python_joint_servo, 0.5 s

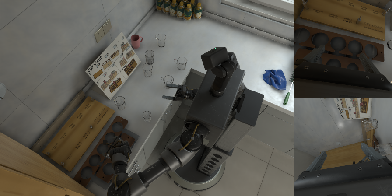R joints -27 19 -45 136 22 1 -93, 343 -83 196, 90 39 20, 12 21 -97, 110. L joints 94 68 -123 124 -30 -43 -57, 513 385 116, 64 -3 -77, -5 -100 0, 110. Torso joints 766. Base. Camera 54 621 1468, 26 -42 -87, -89 -46 -5
right.servo_j([-0.466, 0.332, -0.778, 2.371, 0.388, 0.016, -1.620])
right.gripper.move(0.110)
left.servo_j([1.632, 1.179, -2.151, 2.171, -0.524, -0.745, -0.996])
left.gripper.move(0.110)
torso.move(0.766)
base.move(0.000, 0.000, 0.000)

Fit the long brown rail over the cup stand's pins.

right.servo_j([-0.466, 0.331, -0.779, 2.371, 0.388, 0.017, -1.622])
left.servo_j([1.592, 1.203, -2.151, 2.142, -0.441, -0.717, -1.091])
